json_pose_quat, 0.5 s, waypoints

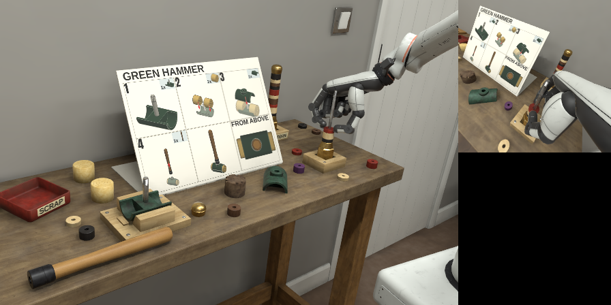R 587 18 101, -10 33 -94, 91 41 4, 10, tips 25 43 154, 25 87 156, 9 63 91, -15 60 82, -31 59 74. Base. Camera -366 848 561, 80 -44 -41, -45 -89 7
{"arm": {"position": [0.587, 0.018, 0.101], "rotation": [0.133, -0.533, -0.828, -0.111], "gripper": 0.010, "thumb": [0.025, 0.043, 0.154], "index": [0.025, 0.087, 0.156], "middle": [0.009, 0.063, 0.091], "ring": [-0.015, 0.060, 0.082], "little": [-0.031, 0.059, 0.074]}, "base": [0.000, 0.000, 0.000]}

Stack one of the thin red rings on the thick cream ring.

{"arm": {"position": [0.587, 0.018, 0.100], "rotation": [0.134, -0.533, -0.828, -0.111], "gripper": 0.020, "thumb": [0.024, 0.036, 0.154], "index": [0.024, 0.095, 0.155], "middle": [0.009, 0.063, 0.093], "ring": [-0.015, 0.059, 0.084], "little": [-0.031, 0.058, 0.076]}}
